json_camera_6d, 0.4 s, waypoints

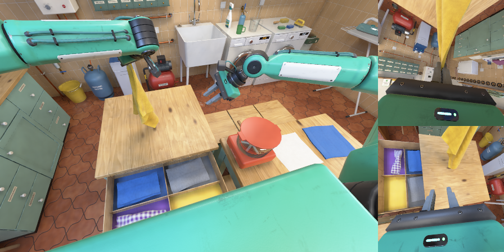R 80 -115 598, -63 39 67, -26 -92 29, 30. L -237 -253 565, -55 -6 83, -72 55 -43, 3. Base. Camera 1598, 0 -62 -79
{"right": {"position": [0.080, -0.115, 0.598], "rotation": [-0.735, -0.011, -0.678, -0.257, -0.921, 0.294], "gripper": 0.030}, "left": {"position": [-0.237, -0.253, 0.565], "rotation": [0.430, 0.834, 0.345, -0.716, 0.548, -0.433], "gripper": 0.003}, "base": [0.000, 0.000, 0.000]}

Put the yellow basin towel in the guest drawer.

{"right": {"position": [0.081, -0.115, 0.598], "rotation": [-0.734, -0.012, -0.679, -0.257, -0.921, 0.294], "gripper": 0.030}, "left": {"position": [-0.236, -0.253, 0.564], "rotation": [0.428, 0.836, 0.343, -0.717, 0.546, -0.434], "gripper": 0.000}, "base": [-0.116, 0.010, 0.000]}
